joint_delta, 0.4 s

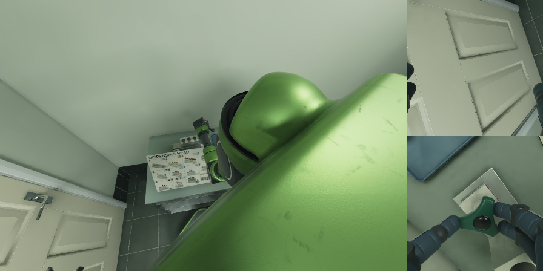R joints 37 10 77 -27 -56 -136, 457 -551 118, 0 0 -100, -32 95 0, 36, tips 0 -24 145, 12 27 146, -12 32 146. L joints 36 -13 114 2 -96 -20, 427 421 208, 68 18 -71, -68 -18 -71, 126, tips 0 75 145, 12 -74 147, -12 -74 147. Torso joints 838. Base. Head -52 55. Camera 77 -59 1014, 35 -45 -82, -79 -61 0

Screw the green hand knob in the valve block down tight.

R480521471406401711485t500523491i500482495m500482496 L501500499500500500500 B500500500 E500500
